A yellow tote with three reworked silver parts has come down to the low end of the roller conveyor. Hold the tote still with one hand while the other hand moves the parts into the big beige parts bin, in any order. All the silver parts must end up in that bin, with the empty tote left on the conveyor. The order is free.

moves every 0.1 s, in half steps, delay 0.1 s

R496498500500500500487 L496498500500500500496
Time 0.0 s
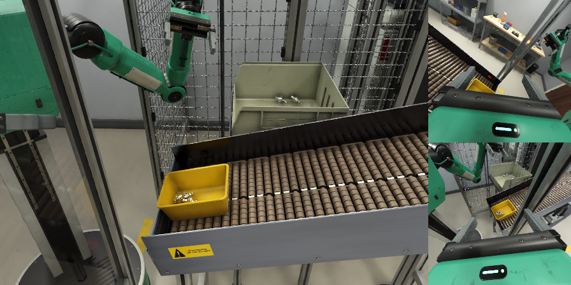C534 R424559358546545576589478459110e332599318 L481561455507534406405473483110e453626539

R490502506 L500502498502498500500
R480506513500500500484 L504510496504494502492
R473516523502502500500 L508522492508492502500
R473528533504502500487 L512534488510488504488
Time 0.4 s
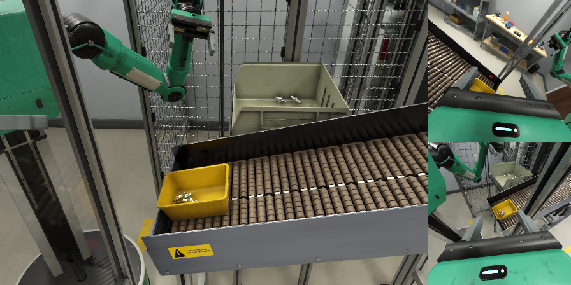C534 R421560361546545576589479459081e329601318 L483564454510537408406473479098e452626540

R478546545508502500500 L521546485512484506500
R486558556512504500494 L525554481516480509489
R496566564514506502500 L529558481518478509500
R508572568514506502493 L529558483518478509489
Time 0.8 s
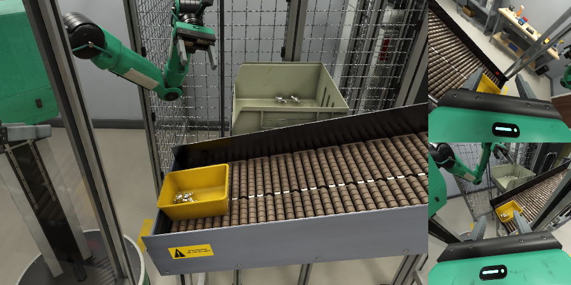C534 R419573372549540578587483454062e324613323 L489576450520548414412471463075e450626543

R514576569516506503500 L529558483516480509500
R514578569518506503494 L529558483518480509491
R512576564516506503500 L525558485518478507500
R512578566516506503495 L521560485518478507496
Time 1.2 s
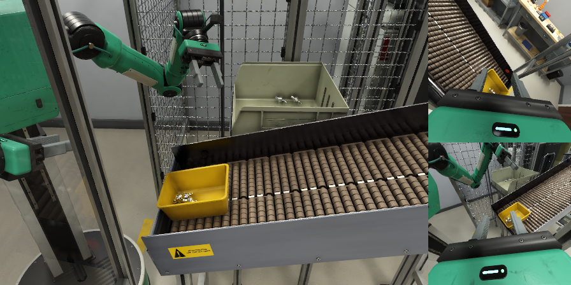C534 R422587385551532580586490449049e321624330 L495587447527558423419471449055e450624545

R514576565516508503500e484564561 L513560482516478509500
R518572563514510502497e486558564 L505560482516478509500
R520570555512514504500e484548557 L497560480518478509500
R520570547510518506500 L491562480518478509500
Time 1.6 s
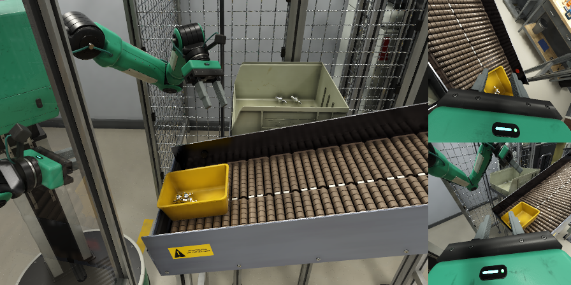C534 R426604399556524579582497443041e317637343 L498601443535569436431473433051e452620546

R513548528506514506500e482512509 L491544486512486504500
R504520512e486470455 L492518494506494502503
Re489438422
Re491428418 L498496500500500500496
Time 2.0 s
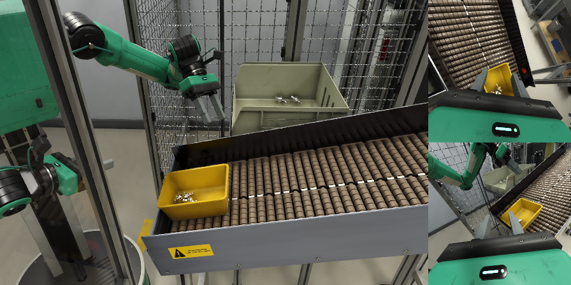C534 R429612404561523576578502437041e313636341 L496609440538575445438477425054e455617546

Re497426422
Re501424430
Re504422436
Re506420442
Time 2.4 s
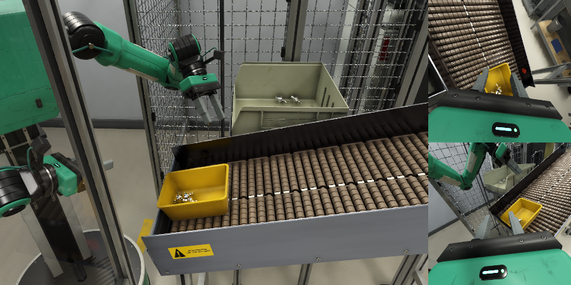C534 R429612404561523576577502437041e313619325 L497609440538574445438476425050e455617546

Re510422450
R496498500e512422456
Re513426462
Re515432469
